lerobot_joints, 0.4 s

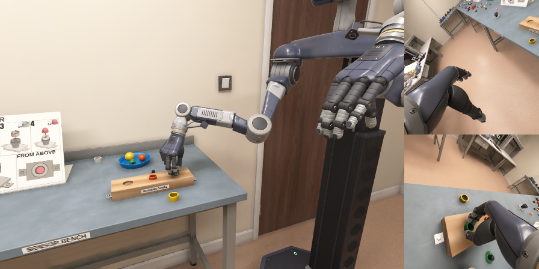R joints -24 51 61 70 -7 -89 -76, 594 -173 54, 0 0 -100, 69 73 0, 17, tips 14 29 124, 23 60 125, 6 62 125, -10 43 56, -22 42 51. L joints 69 72 -34 116 71 -115 24, 396 337 334, 0 0 -100, -100 0 0, 96, tips 15 12 123, 21 -106 124, 4 -106 125, -13 -107 122, -28 -104 102. Torso joints 630. Base. Camera 780 612 439, -34 -90 -29, -93 36 -2
{"right_j1.pos": -24.3, "right_j2.pos": 51.3, "right_j3.pos": 60.6, "right_j4.pos": 69.9, "right_j5.pos": -7.4, "right_j6.pos": -89.5, "right_j7.pos": -75.6, "right_grip.pos": 18, "right_thumb_x.pos": 13.9, "right_thumb_y.pos": 29.1, "right_thumb_z.pos": 124.1, "right_index_x.pos": 23.5, "right_index_y.pos": 60.3, "right_index_z.pos": 125.1, "right_middle_x.pos": 5.9, "right_middle_y.pos": 61.9, "right_middle_z.pos": 125.2, "right_ring_x.pos": -10.0, "right_ring_y.pos": 43.4, "right_ring_z.pos": 55.7, "right_little_x.pos": -21.7, "right_little_y.pos": 41.6, "right_little_z.pos": 51.2, "left_j1.pos": 69.0, "left_j2.pos": 71.7, "left_j3.pos": -34.4, "left_j4.pos": 116.4, "left_j5.pos": 71.0, "left_j6.pos": -115.4, "left_j7.pos": 23.5, "left_grip.pos": 100, "left_thumb_x.pos": 15.1, "left_thumb_y.pos": 12.0, "left_thumb_z.pos": 123.1, "left_index_x.pos": 21.1, "left_index_y.pos": -105.7, "left_index_z.pos": 124.2, "left_middle_x.pos": 4.0, "left_middle_y.pos": -106.2, "left_middle_z.pos": 125.3, "left_ring_x.pos": -12.5, "left_ring_y.pos": -106.9, "left_ring_z.pos": 121.5, "left_little_x.pos": -28.1, "left_little_y.pos": -104.4, "left_little_z.pos": 102.2, "t1.pos": 630.2, "forward.pos": 0.0, "left.pos": 0.0, "turn_left.pos": 0.0}

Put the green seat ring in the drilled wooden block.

{"right_j1.pos": -24.2, "right_j2.pos": 51.2, "right_j3.pos": 60.6, "right_j4.pos": 69.8, "right_j5.pos": -7.3, "right_j6.pos": -89.4, "right_j7.pos": -75.7, "right_grip.pos": 24, "right_thumb_x.pos": 13.7, "right_thumb_y.pos": 25.6, "right_thumb_z.pos": 124.0, "right_index_x.pos": 23.6, "right_index_y.pos": 63.7, "right_index_z.pos": 124.9, "right_middle_x.pos": 5.9, "right_middle_y.pos": 65.3, "right_middle_z.pos": 125.1, "right_ring_x.pos": -10.3, "right_ring_y.pos": 42.9, "right_ring_z.pos": 55.8, "right_little_x.pos": -21.2, "right_little_y.pos": 41.1, "right_little_z.pos": 51.7, "left_j1.pos": 69.0, "left_j2.pos": 71.7, "left_j3.pos": -34.4, "left_j4.pos": 116.5, "left_j5.pos": 71.0, "left_j6.pos": -115.4, "left_j7.pos": 23.5, "left_grip.pos": 100, "left_thumb_x.pos": 15.1, "left_thumb_y.pos": 12.0, "left_thumb_z.pos": 123.1, "left_index_x.pos": 21.1, "left_index_y.pos": -105.7, "left_index_z.pos": 124.2, "left_middle_x.pos": 4.0, "left_middle_y.pos": -106.2, "left_middle_z.pos": 125.3, "left_ring_x.pos": -12.5, "left_ring_y.pos": -106.9, "left_ring_z.pos": 121.5, "left_little_x.pos": -28.1, "left_little_y.pos": -104.4, "left_little_z.pos": 102.2, "t1.pos": 630.2, "forward.pos": 0.0, "left.pos": 0.0, "turn_left.pos": 0.0}
